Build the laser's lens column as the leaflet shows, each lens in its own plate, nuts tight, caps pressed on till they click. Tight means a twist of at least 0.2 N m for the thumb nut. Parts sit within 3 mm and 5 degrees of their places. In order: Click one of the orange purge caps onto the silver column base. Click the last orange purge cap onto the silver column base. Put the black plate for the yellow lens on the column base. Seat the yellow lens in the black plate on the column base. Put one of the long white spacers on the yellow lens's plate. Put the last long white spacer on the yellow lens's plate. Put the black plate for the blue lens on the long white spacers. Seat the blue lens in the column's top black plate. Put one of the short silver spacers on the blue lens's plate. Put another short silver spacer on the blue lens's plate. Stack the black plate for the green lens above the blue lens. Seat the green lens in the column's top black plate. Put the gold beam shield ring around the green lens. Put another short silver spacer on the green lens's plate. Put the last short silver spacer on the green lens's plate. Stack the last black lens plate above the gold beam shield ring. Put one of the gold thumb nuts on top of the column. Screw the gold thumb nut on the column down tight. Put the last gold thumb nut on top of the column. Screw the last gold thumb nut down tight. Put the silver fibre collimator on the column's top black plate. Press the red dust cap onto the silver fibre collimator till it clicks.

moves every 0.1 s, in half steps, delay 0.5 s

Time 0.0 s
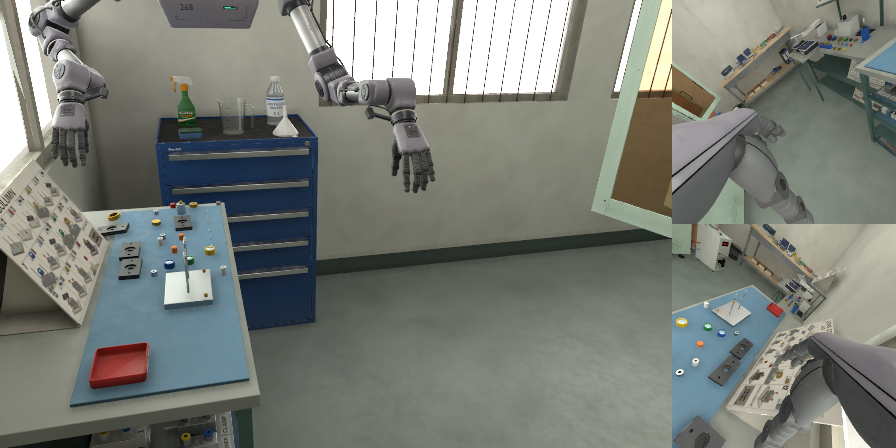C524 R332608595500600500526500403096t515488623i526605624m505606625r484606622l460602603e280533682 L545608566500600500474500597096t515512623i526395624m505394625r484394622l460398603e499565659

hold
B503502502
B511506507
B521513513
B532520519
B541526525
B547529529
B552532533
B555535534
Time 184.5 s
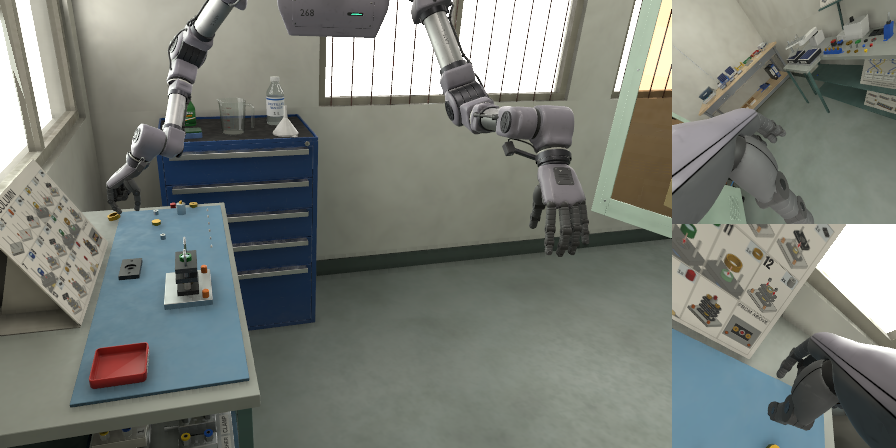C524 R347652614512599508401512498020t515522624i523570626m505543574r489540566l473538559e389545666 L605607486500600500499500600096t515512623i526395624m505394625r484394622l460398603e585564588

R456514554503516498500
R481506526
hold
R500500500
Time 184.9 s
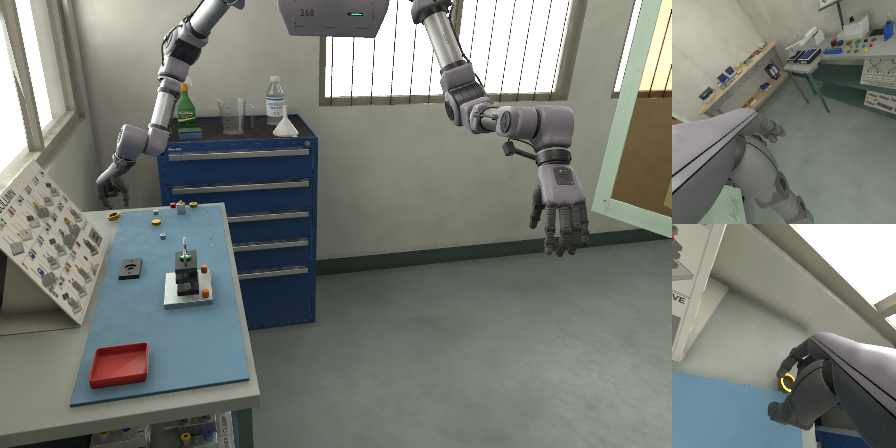C524 R331658635518598507403516519020t515522624i523570626m505543574r489540566l473538559e386544664 L605607486500600500499500600096t515512623i526395624m505394625r484394622l460398603e585564588

hold
hold
hold
R500520500t500497500i500504500
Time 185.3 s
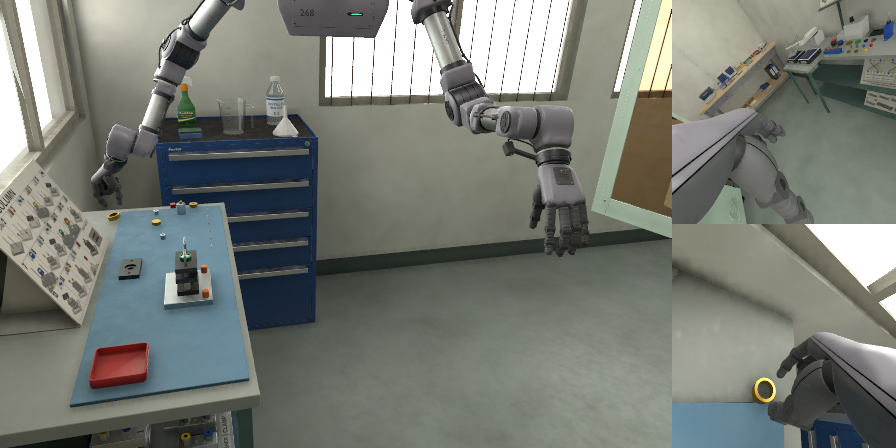C524 R327659640519598507404517524020t515522624i523570626m505543574r489540566l473538559e386545661 L605607486500600500499500600096t515512623i526395624m505394625r484394622l460398603e585564588

R500540500t500494500i500506500
R503550498
R502542499
R500526500
R500508500
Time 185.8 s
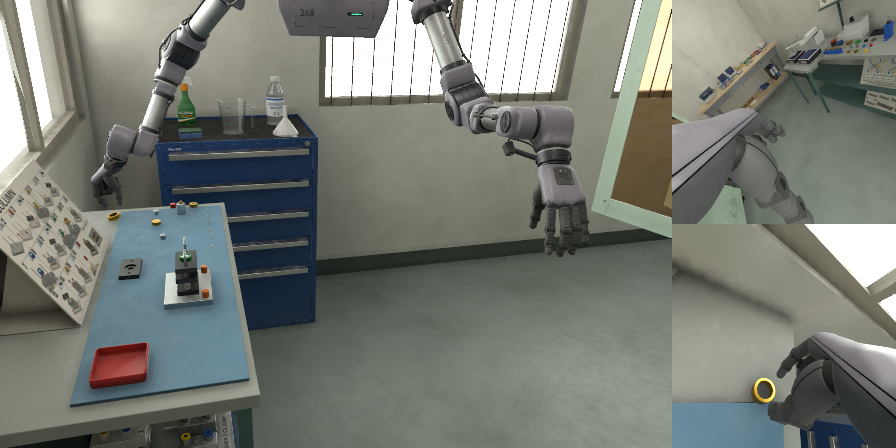C524 R327661640518598507404516524021t515522624i523571626m505543574r489540566l473538559e387547660 L605607486500600500499500600096t515512623i526395624m505394625r484394622l460398603e585564588

hold
Ri500501500
Rt501503500i500498500
Rt500506500i499495500
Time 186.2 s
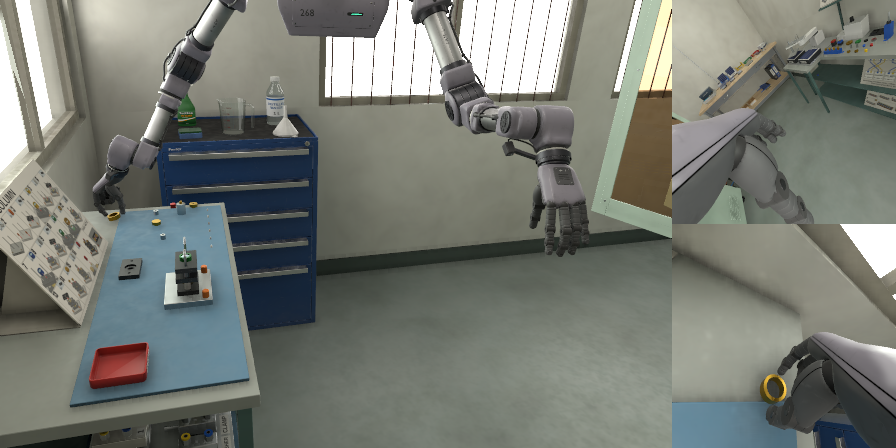C524 R327669640519598507404517524029t515516624i523576626m505543574r489540566l473538559e392556652 L606607486500600500499500600096t515512623i526395624m505394625r484394622l460398603e585564588

hold
Rt500505500i500495500
Rt500504500i499495500
Rt500504500i500499500
Rt501503499i500496499
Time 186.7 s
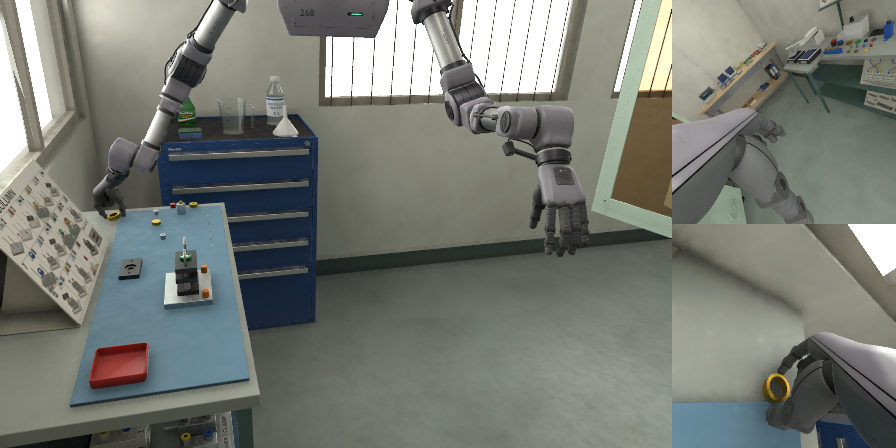C524 R327669640519598507404516524026t515518624i523574626m505543574r489540566l473538559e392556652 L605607486500600500499500600096t515512623i526395624m505394625r484394622l460398603e585564588

Rt501508498i499491498m500500498r500500498l500500499
Rt502513497i499486496m500500497r500500497l500500497
Ri499486496m500500497
Rt502514497i499485496m500500497r500500497
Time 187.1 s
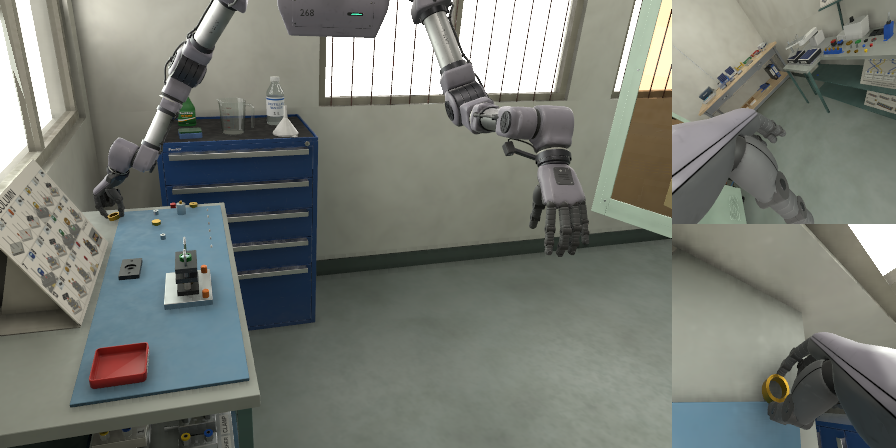C524 R327669640519598507404516524020t515522625i523571626m505543574r489540566l473538559e392556652 L605607486500600500499500600096t515512623i526395624m505394625r484394622l460398603e585564588

Ri499486497m500500497r500500497l500500498
Rt502515497m500500497l500500498
Rm500500497r500500497l500500498
Rm500500497l500501498
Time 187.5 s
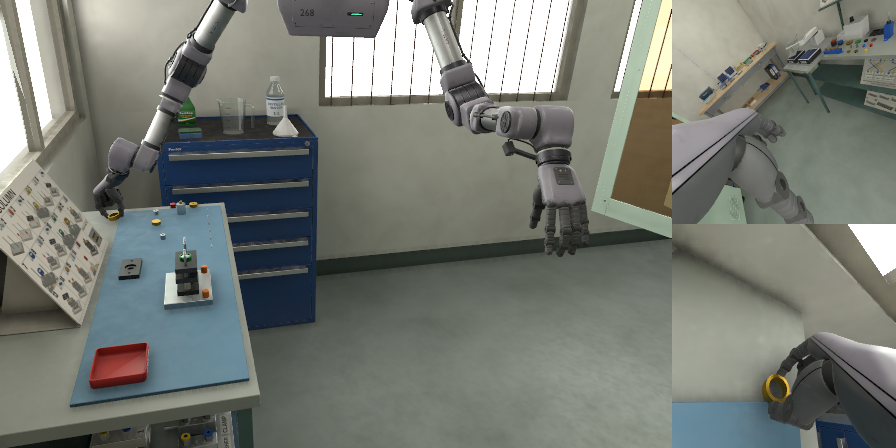C524 R327669640519598507404516524018t515523624i522569625m505543571r489540563l473538557e392556652 L605607486500600500499500600096t515512623i526395624m505394625r484394622l460398603e585564588

R500498500
R500488500i499486496m500500497r500501498l500501498
R501474497
R513454483498492501500
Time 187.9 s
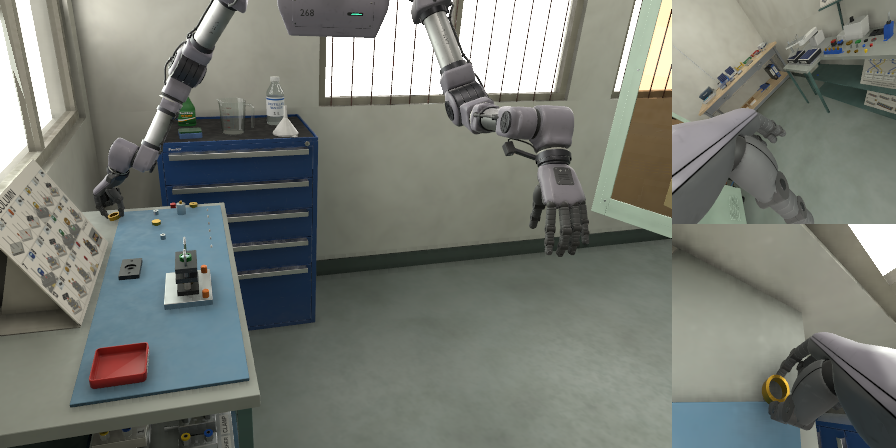C524 R327669640519598507404516524018t514523624i522569626m505543568r489540560l473538555e392556652 L605607486500600500499500600096t515512623i526395624m505394625r484394622l460398603e585564588

R530440462498482504500t503514497m500501499r500501498l500501499
R552448439498478504500
R564464422497478502500
R569476414497478502500
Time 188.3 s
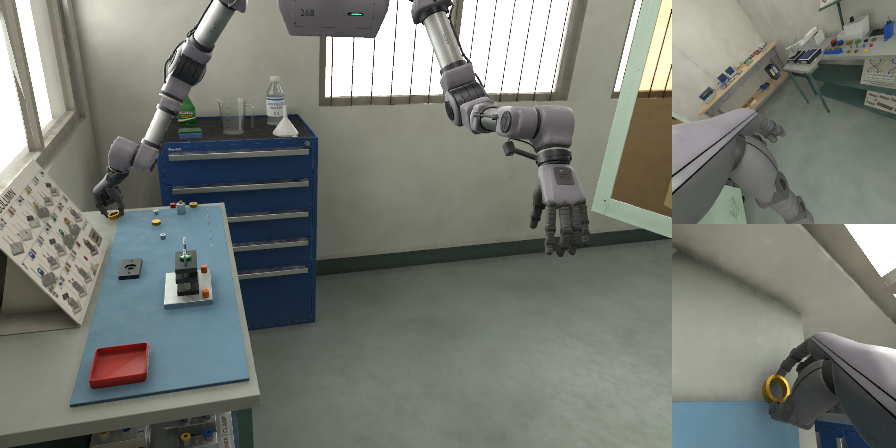C524 R327666639518598507404516524018t514523624i522569626m505543564r488541558l473539552e391554655 L605607486500600500499500600096t515512623i526395624m505394625r484394622l460398603e585564588

R568476417497478502500
R568476417497478502500
R567476415497478502500
R566476416497478502500
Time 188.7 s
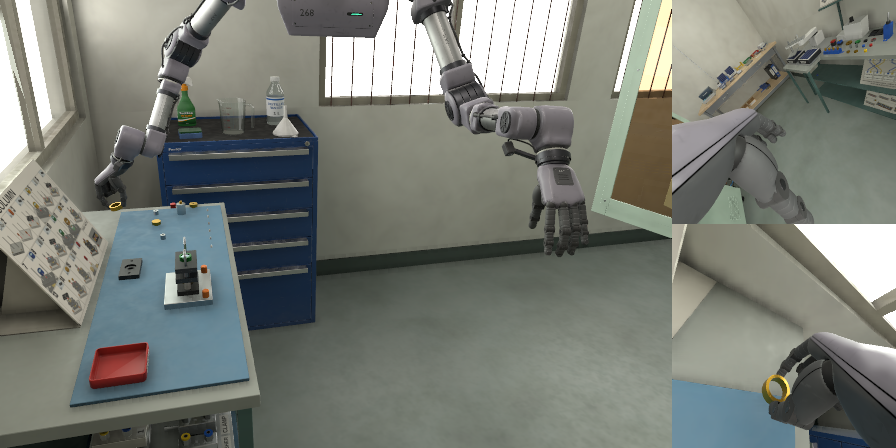C524 R337656628514599508401513510019t514523624i522569626m505544563r488542556l472540551e387543665 L605607486500600500499500600096t515512623i526395624m505394625r484394622l460398603e585564588

R567476418497480502500
R567476418498480504500
R566478416498478504500
R566476416497478502500
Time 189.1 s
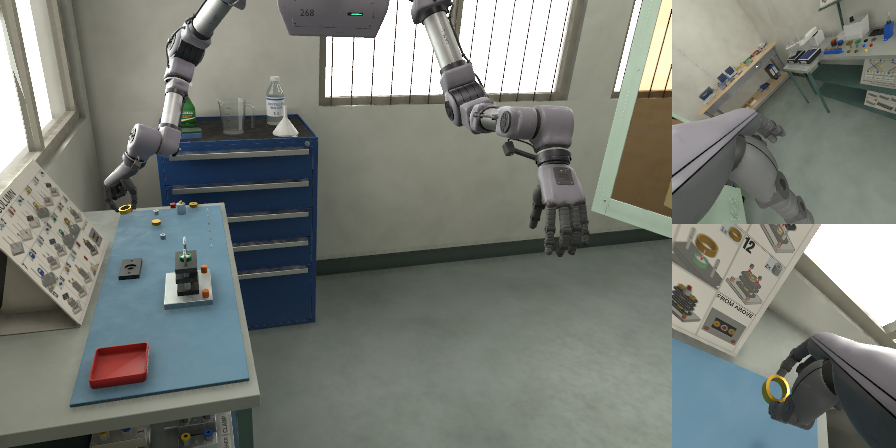C524 R351651610510599508401511494019t514523624i522569626m505544563r488542556l472540551e390545666 L605607486500600500499500600096t515512623i526395624m505394625r484394622l460398603e585564588

R568476417495478503500
R567476418495480503500
R567476418497480502500
R567474415496478500500
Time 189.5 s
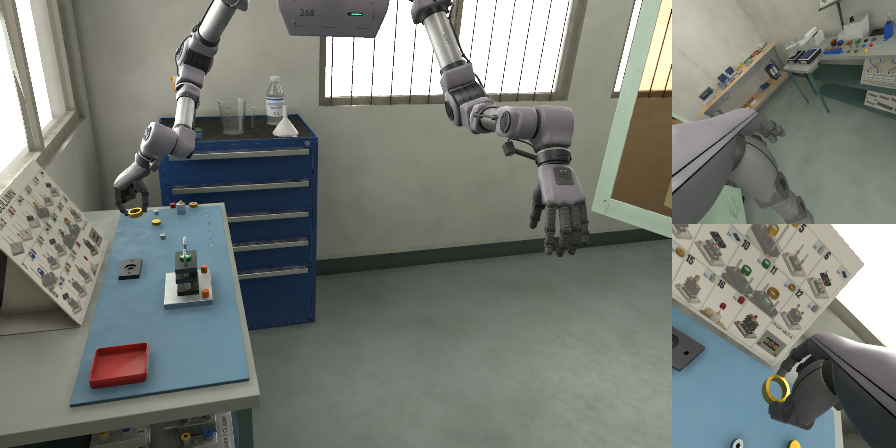C524 R366645590506600508403508476019t514523624i522569626m505544563r488542556l472540551e397553664 L605607486500600500499500600096t515512623i526395624m505394625r484394622l460398603e585564588

R567476418496478500500
R568476417494478501500
R567476418495480503500
R567476418497480502500
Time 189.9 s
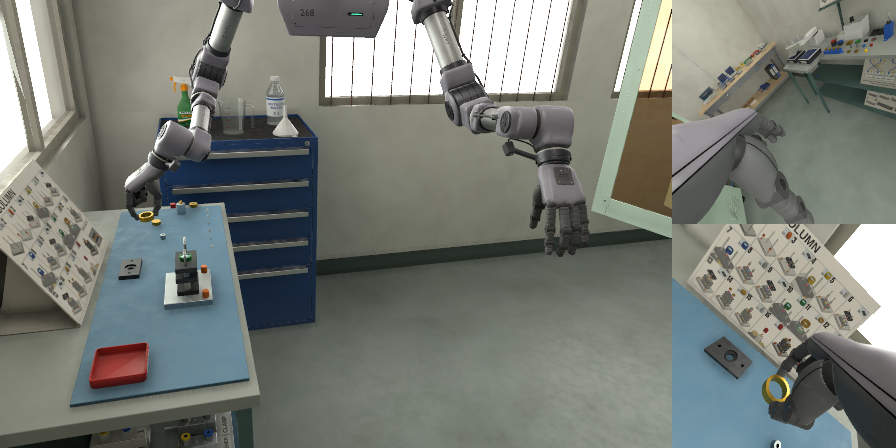C524 R379640575503600506407505463019t514523624i522569626m505544563r488542556l472540551e409564658 L605607486500600500499500600096t515512623i526395624m505394625r484394622l460398603e585564588

R567476418496478500500
R565476419496478500500
R565480419494478501500
R559502425494478501500
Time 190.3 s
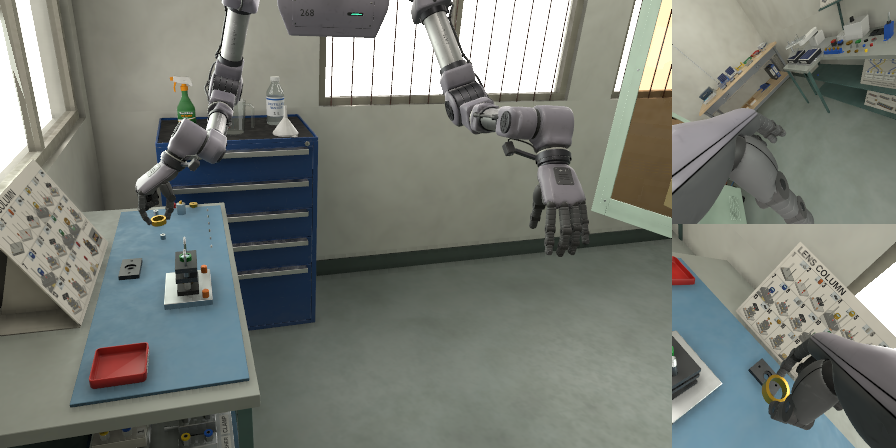C524 R393635557501600503414502449019t514523624i522569626m505544563r488542556l472540551e423572649 L605607486500600500499500600096t515512623i526395624m505394625r484394622l460398603e585564588

R548530441495476503500
R528556469497484502500
R510568489
R499548503
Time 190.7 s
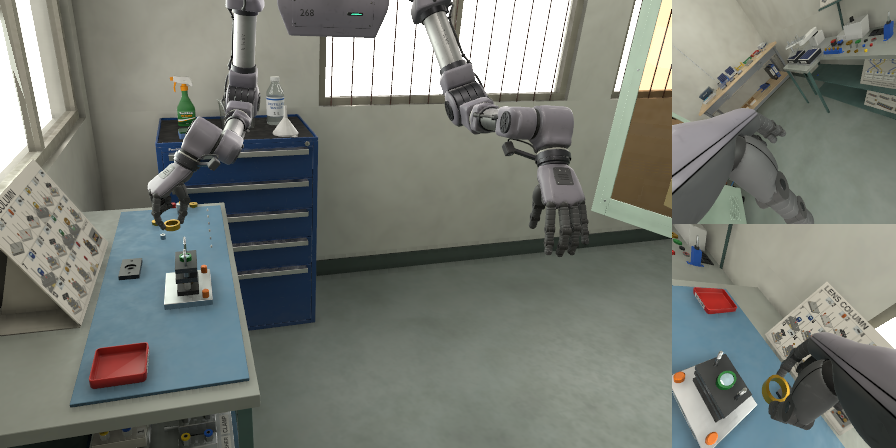C524 R409630538499600499424499435019t514523624i522569626m505544563r488542556l472540551e437577637 L605607486500600500499500600096t515512623i526395624m505394625r484394622l460398603e585564588

hold
R498502501
hold
hold
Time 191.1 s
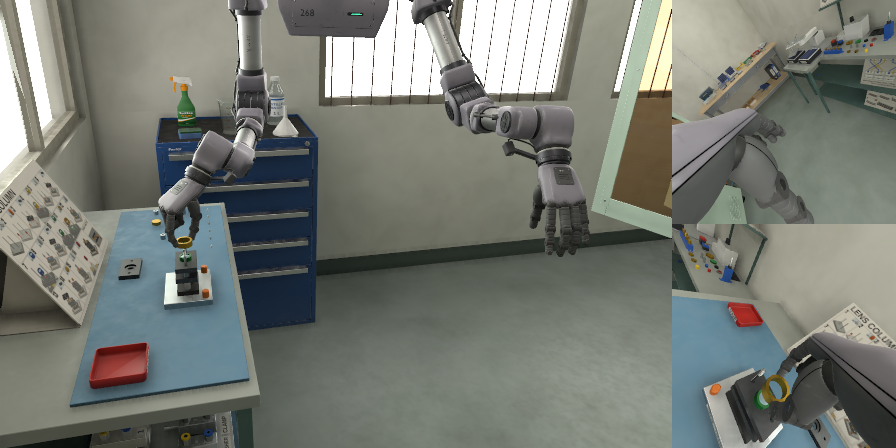C524 R414642531498600498431497428019t514523624i522569626m505544563r488542556l472540551e443578630 L605607486500600500499500600096t515512623i526395624m505394625r484394622l460398603e585564588

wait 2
R498504501497500499500
R498506501
R498508501497500499500
R500508500
R500510500
